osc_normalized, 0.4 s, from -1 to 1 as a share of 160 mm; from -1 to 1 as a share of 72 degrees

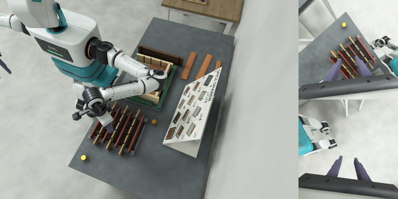R 329 -272 198, 0 0 -100, 87 -50 0, 47. L 342 401 185, 0 0 -100, -42 -91 0, 56. Base. Camera 568 731 1021, -46 -22 -86, -43 90 0

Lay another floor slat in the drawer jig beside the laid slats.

[0.000, 0.000, 0.000, 0.000, 0.000, 0.000, 0.26, 0.000, 0.000, 0.000, 0.000, 0.000, 0.000, 0.13, -0.717, 0.000, -0.001]
